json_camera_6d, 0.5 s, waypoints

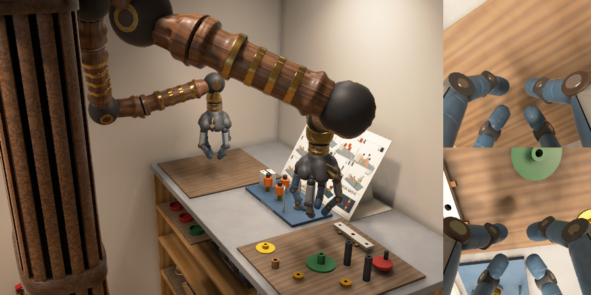R 278 181 1455, 1 93 37, -89 -16 42, 40, tips 0 -30 179, 30 0 179, 0 30 179, -30 0 179. L -26 23 1925, 1 93 36, -75 24 -61, 33, tips 0 26 178, 27 0 179, 0 -26 178, -27 0 179. Base. Camera 826, -1 -93 -36
{"right": {"position": [0.278, 0.181, 1.455], "rotation": [-0.452, 0.331, -0.829, -0.892, -0.159, 0.423], "gripper": 0.040, "thumb": [0.000, -0.030, 0.179], "index": [0.030, 0.000, 0.179], "middle": [0.000, 0.030, 0.179], "ring": [-0.030, 0.000, 0.179]}, "left": {"position": [-0.026, 0.023, 1.925], "rotation": [0.658, 0.267, -0.704, -0.753, 0.243, -0.611], "gripper": 0.033, "thumb": [0.000, 0.026, 0.178], "index": [0.027, 0.000, 0.179], "middle": [0.000, -0.026, 0.178], "ring": [-0.027, 0.000, 0.179]}, "base": [0.000, 0.000, 0.000]}

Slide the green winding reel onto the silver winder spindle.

{"right": {"position": [0.284, 0.259, 1.363], "rotation": [-0.478, 0.326, -0.815, -0.878, -0.169, 0.448], "gripper": 0.040, "thumb": [0.000, -0.030, 0.179], "index": [0.030, 0.000, 0.179], "middle": [0.000, 0.030, 0.180], "ring": [-0.030, 0.000, 0.179]}, "left": {"position": [-0.025, 0.022, 1.924], "rotation": [0.658, 0.268, -0.704, -0.753, 0.243, -0.611], "gripper": 0.033, "thumb": [0.000, 0.026, 0.178], "index": [0.027, 0.000, 0.180], "middle": [0.000, -0.026, 0.178], "ring": [-0.026, 0.000, 0.179]}, "base": [0.000, 0.000, 0.000]}
